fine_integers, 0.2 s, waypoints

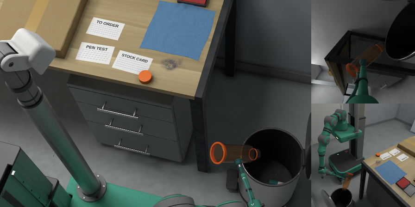R 312 490 482, -53 85 -2, 31 17 -94, 0. Camera 426 -211 2265, -23 42 -88, 95 29 -11
31226,49024,48219,-14289,-7065,1571,0

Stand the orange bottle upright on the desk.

30327,48406,48018,-13850,-7924,583,0
